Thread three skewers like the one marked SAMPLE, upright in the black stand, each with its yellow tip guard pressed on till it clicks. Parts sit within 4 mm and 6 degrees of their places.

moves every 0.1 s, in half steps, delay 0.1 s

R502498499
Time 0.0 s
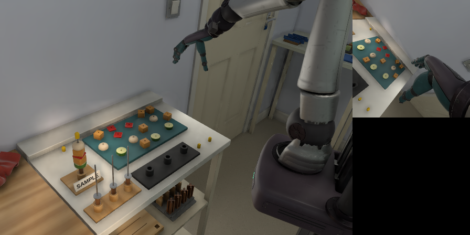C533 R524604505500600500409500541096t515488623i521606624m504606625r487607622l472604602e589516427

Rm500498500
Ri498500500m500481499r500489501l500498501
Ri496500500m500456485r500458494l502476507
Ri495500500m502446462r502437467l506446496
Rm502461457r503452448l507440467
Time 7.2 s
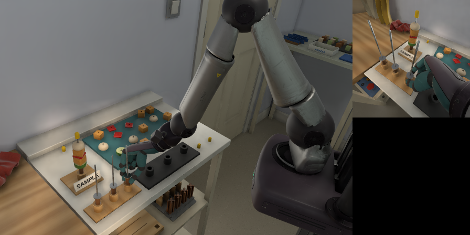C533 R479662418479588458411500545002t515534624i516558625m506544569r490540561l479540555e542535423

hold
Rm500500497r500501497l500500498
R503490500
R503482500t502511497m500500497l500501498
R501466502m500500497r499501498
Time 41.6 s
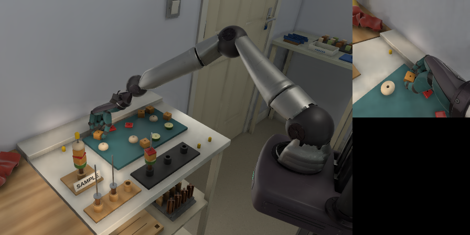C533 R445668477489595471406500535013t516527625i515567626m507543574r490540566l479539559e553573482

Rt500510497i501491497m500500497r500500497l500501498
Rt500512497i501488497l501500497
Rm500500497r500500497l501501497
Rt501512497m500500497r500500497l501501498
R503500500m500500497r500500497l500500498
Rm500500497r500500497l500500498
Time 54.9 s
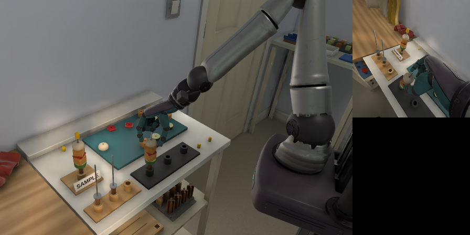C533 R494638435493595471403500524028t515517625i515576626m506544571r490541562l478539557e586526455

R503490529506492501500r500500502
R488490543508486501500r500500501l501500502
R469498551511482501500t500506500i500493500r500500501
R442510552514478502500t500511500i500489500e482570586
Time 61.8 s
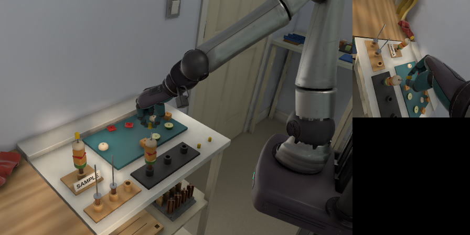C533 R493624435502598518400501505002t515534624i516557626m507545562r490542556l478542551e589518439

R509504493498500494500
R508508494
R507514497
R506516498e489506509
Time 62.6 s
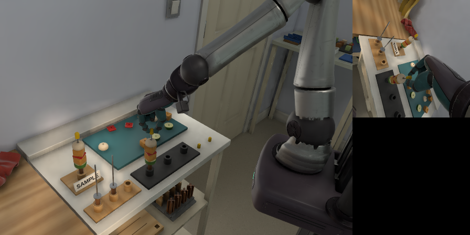C533 R494628434505598517400504505002t515535624i516557626m507545562r490543556l478542551e587519441

R502510499e491502502
Re493502501
hold
R503500500
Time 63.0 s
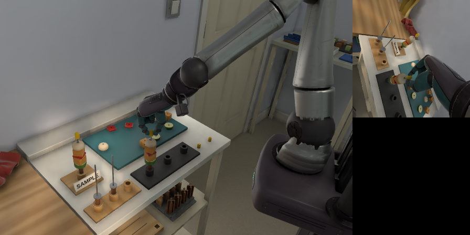C533 R494630434505598517400504505002t515535624i516557626m507545562r490543556l478542551e585520442

R504498502
R502494503
R501488502
R501486502
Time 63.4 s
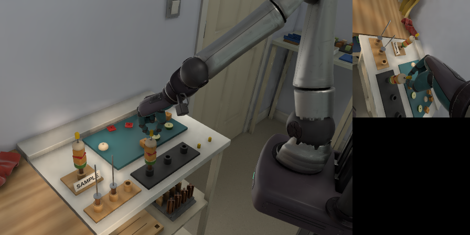C533 R494629434505598517400504505002t515535624i516557626m507545562r490543556l478542551e585520441

hold
R503494500
hold
hold
hold
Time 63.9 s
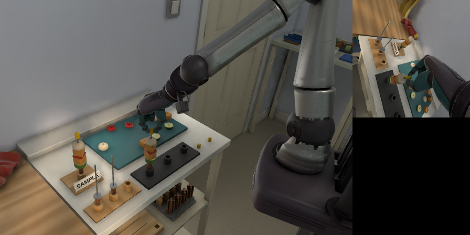C533 R494628434505598517400504505002t515535624i516557626m507545562r490543556l478542551e587519441

hold
R503498500
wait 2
R503502500t502513496i502487495
R503506500t502510497i502490496
R503506500t500503499i500496499
R503504500t500499500i500501500
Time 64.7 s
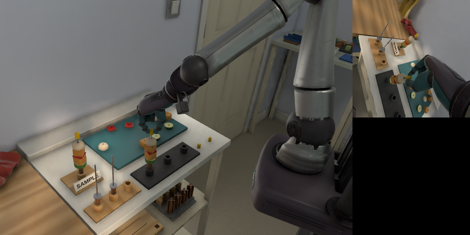C533 R494629434505598517400504505002t515534624i516557626m507545562r490543556l478542551e586519441

Rt500497500i500503500
R502500499500502500500t500495500i500505500
R500500487494508502500t500492500i499509500m500499505r500499502l500499504
R496502473487518506500t500496500i499507500m500499504r500498506l500499503
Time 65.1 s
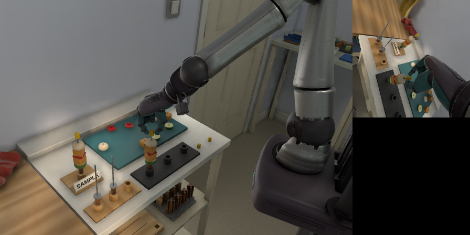C533 R494629434505598517400504505009t515530624i516562626m507545563r490543556l478542551e586519441

R486510457479526512500i499503500m500499507r500500505l501498506
R477516449474532516500m499500504r500500502l500499503
R468526444471534515500m499501504r500500502l500500503
R462534446471536515500m500500502r500500502l500500502e434518504
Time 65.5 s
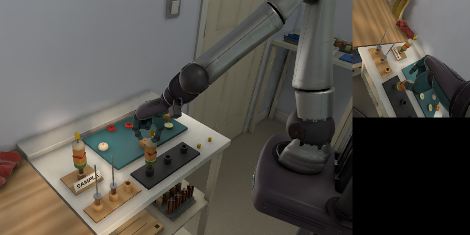C533 R491631426500600504402499520014t515527624i515567626m506544570r490542562l478540557e582519438

R460546450471536515500m500500502r500500502e422530524
R459554456471536515500m500500502r500500502l501500501
R463562463470536517500m500500502l501500501
R465566469471536518500m500500502
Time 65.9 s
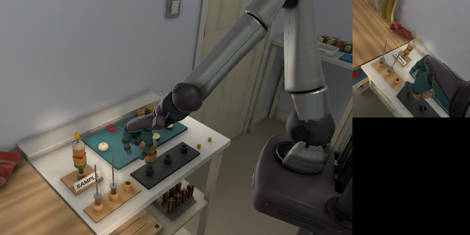C533 R484639417491599488409497541014t515527624i515567626m506544572r490541564l478540559e570523440

R470568478471536518500r500499501
R475566482471536518500m500500501
R480562488473536517500r500499501
R487556493474534516500e441594567
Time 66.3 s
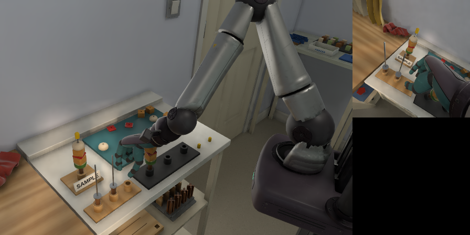C533 R478651413478594475420497560014t515527624i515567626m506544574r490540565l479539559e555535451

R492542496477528513500e459584564
R497528500482520509500e476568553
R500514500e488540530
Re494520515
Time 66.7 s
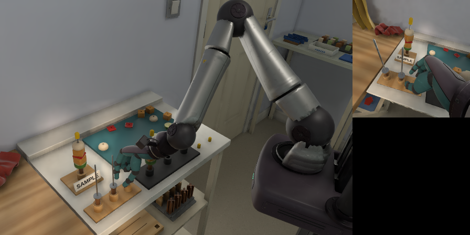C533 R475658412467589467430500572014t515527624i515567626m506544574r490540566l479539559e547550462

hold
hold
hold
R496504495e491514502
R488510489e483528504
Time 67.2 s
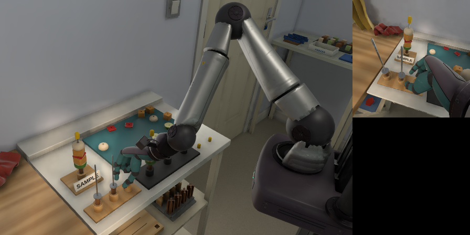C533 R475659412466588467431500572014t515527624i515567626m506544574r490540566l479539559e546552464

R481516482e475544510
R478518479e471544505
R482514484e474534500
R488510489503500500500e481520495
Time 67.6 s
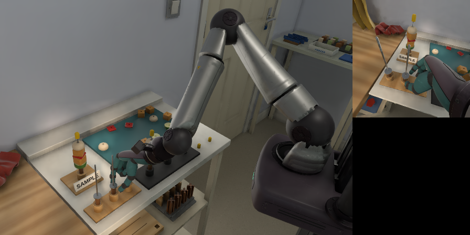C533 R472661409466588467431500572014t515527624i515567626m506544574r490540566l479539559e543558465

R495504494
hold
hold
Rt500504501i501494500
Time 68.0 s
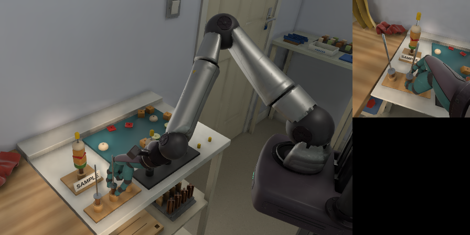C533 R470662408466589468431500572014t515527624i515567626m506544574r490540566l479539559e540560464

hold
Rt500505500i501493500
Rt500506500i501494500
Rt500506500i501494500
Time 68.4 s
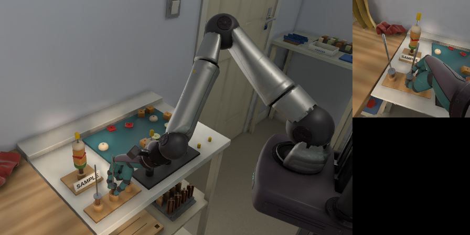C533 R470662408466589468431499572007t515531625i516561626m506544574r490540566l479539559e540560464

Rt500501499i500496499
Rt500505498i500494498
Rt500510496i501490496m500500497r500500497l500500498
Rt501514496i502489496
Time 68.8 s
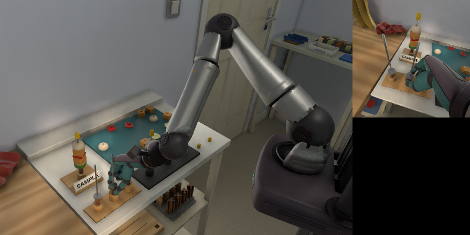C533 R470662408466589468431500572004t515532625i516557626m506544574r490540566l479539559e540560464

Ri502489496m500500497r500500497l501500497
Rm500500497r500500497
Rm500500497l501501498
Rt502512497m500500497r500500497l500500498
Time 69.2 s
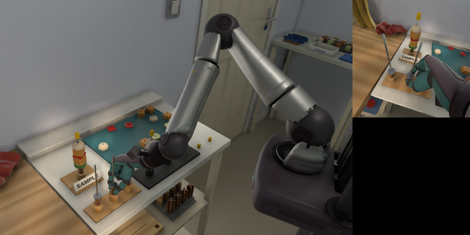C533 R470662408466589468431500572002t515533624i516557626m506544570r490540562l479540556e540560464

hold
Rm500500497r500501497l500500498
R503490500
R503482500t501512496m500500497r500501498l500501498
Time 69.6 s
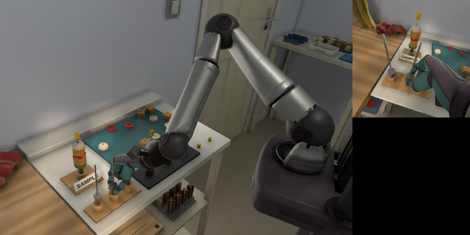C533 R470662408466589468431500572002t515533625i516557626m507544567r490540559l479540554e540560464

R503466500
R503454500
R503444500m500501498r500501499l500501499
R506440501
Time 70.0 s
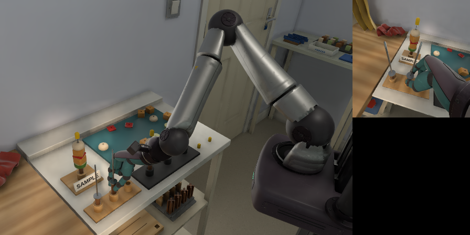C533 R471658408466589468431500572002t515533624i516557626m507544564r490541557l478541552e542556464

R526438500500502500500
R551438503500504500500r499501499
R580442507500506500500
R599448518500506500500
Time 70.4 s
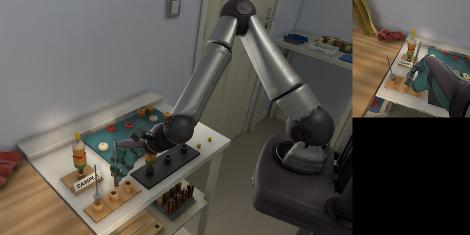C533 R476646408466589469432499573003t515533624i516557626m507545562r490542556l478542551e553544462

R610458532500506500500
R613468545500506500500
R610482563
R604496578e628478528
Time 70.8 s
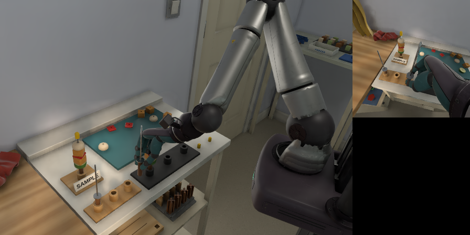C533 R491640412464588470434499575003t515534624i516557626m507545562r490542556l478542551e567535461

R589514595499502498500e624524575
R573528608500502500500e624558598
R554538618500502500500e622584605
R539546620e620590589
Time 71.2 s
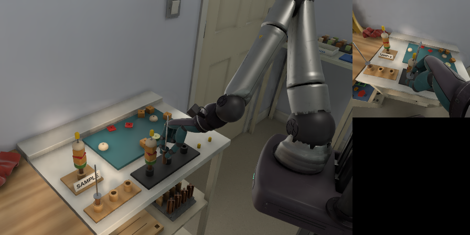C533 R507641427464589470436500576003t515534624i516557626m507545562r490542556l478542551e588536470

R529550613e602580567
R519548600e585576552
R511538578e565568540
R507528553e545552528
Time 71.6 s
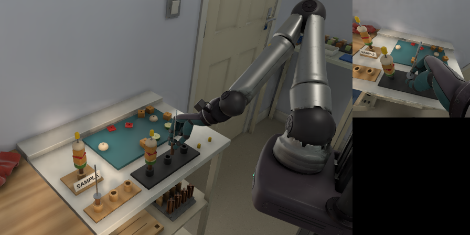C533 R513649447464589470436500577003t515534624i516557626m507545562r490542556l478542551e607550484

R504516527e521528514
R502506512e508510504
Re501502502
hold
